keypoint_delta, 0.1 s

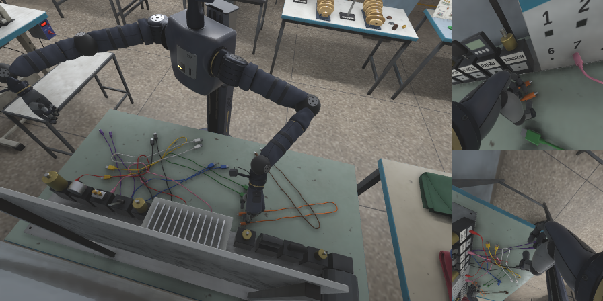R -680 709 621, 84 34 -41, -31 94 15, 10, tips 18 29 107, 18 65 108, 6 43 74, -10 41 66, -22 40 59. L 113 850 289, -25 97 -4, -14 0 99, 10, tips 17 -29 107, 18 -65 108, 6 -43 75, -10 -40 66, -22 -39 60. Base. Camera 862, 4 82 57, 100 -5 0

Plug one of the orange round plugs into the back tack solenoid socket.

R500500500501496500499504501t500500499i500501500m500500500r500500500l500500500 L500504500499499501499499501t500500500i500500500m500500500r500500500l500500500 B500500500
